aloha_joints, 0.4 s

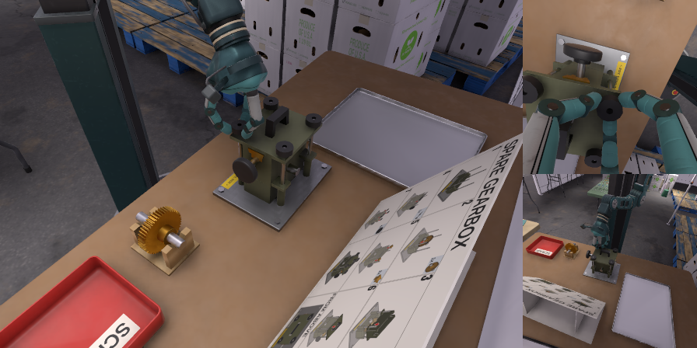R joints 76 1 101 9 -63 166, 187 -358 163, 0 0 -100, -46 89 -1, 24, tips 0 -20 152, 18 10 152, -18 10 152. Torso joints 839. Base. Camera 120 -893 571, 14 69 -70, 98 -19 1
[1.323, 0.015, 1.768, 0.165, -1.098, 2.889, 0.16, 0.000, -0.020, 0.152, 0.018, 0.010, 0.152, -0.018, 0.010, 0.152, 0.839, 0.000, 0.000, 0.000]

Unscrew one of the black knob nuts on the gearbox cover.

[1.402, 0.050, 1.750, 0.449, -1.256, 2.424, 0.06, 0.000, 0.003, 0.139, -0.010, -0.006, 0.133, 0.011, -0.006, 0.133, 0.840, 0.000, 0.000, 0.000]
